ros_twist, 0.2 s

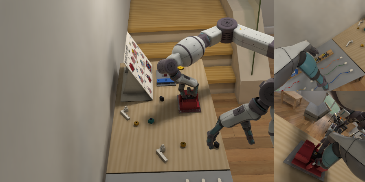R 691 -284 58, -3 0 -100, -100 2 3, 9, tips 22 37 153, 24 76 154, 9 56 78. L 614 432 350, 0 0 -100, -100 0 0, 119, tips 21 14 152, 30 -130 154, 6 -130 154. Base. Camera 872 1468 1257, 5 -84 -54, -100 -2 -7

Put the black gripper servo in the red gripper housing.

right_twist: {linear: {x: -0.005, y: -0.001, z: -0.004}, angular: {x: 0.00, y: 0.00, z: 0.00}}
right_gripper: {position: 0.009}
right_thumb: {thumb_x: -0.005, thumb_y: -0.104, thumb_z: 0.030}
right_index: {index_x: -0.015, index_y: 0.103, index_z: 0.034}
right_middle: {middle_x: 0.000, middle_y: 0.000, middle_z: 0.000}
left_twist: {linear: {x: 0.000, y: 0.000, z: 0.000}, angular: {x: 0.00, y: 0.00, z: 0.00}}
left_gripper: {position: 0.119}
left_thumb: {thumb_x: 0.000, thumb_y: 0.000, thumb_z: 0.000}
left_index: {index_x: 0.000, index_y: 0.000, index_z: 0.000}
left_middle: {middle_x: 0.000, middle_y: 0.000, middle_z: 0.000}
cmd_vel: {linear: {x: 0.000, y: 0.000}, angular: {z: 0.00}}
